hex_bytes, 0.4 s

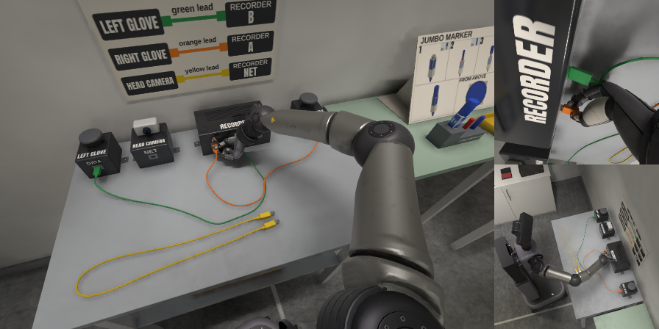R -95 520 514, -92 27 28, 20 94 -26, 2, tips 4 36 102, 20 50 106, 7 52 107, -8 36 46. Base. Head -26 50. Camera 570, 0 76 65, 100 0 0

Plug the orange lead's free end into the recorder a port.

803800803800800800FFF800800800800800800800800800800800800800800800800800
